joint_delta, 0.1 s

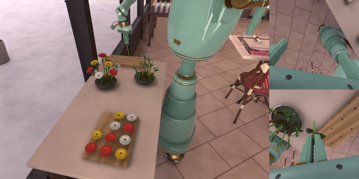R joints 43 73 -66 117 104 -93 55, 309 -342 1068, -11 8 -99, 25 -96 -11, 5. L joints 5 136 0 117 161 -90 46, 312 386 1394, 0 0 -100, 0 -100 0, 110. Torso joints 548. Base. Camera 817 686 1551, -38 -68 -63, -87 49 0

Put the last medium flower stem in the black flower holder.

R543441467538519454640495 L500500500499501499500500
